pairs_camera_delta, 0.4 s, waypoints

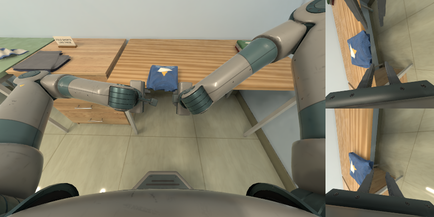R 68 -55 579, -12 -11 99, -5 99 11, 43. L -83 -65 585, 16 -12 98, -6 99 13, 39. Base. Head 0 52. Camera 443, 0 -62 -79

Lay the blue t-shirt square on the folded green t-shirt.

R: position x=-5 y=-16 z=+32 rotation rx=+10.6 ry=+4.1 rz=-0.3 grip=+17 | L: position x=-11 y=-15 z=+29 rotation rx=+11.3 ry=+4.2 rz=+4.0 grip=+15 | base forward=+0 left=+0 turn_left=+0.0
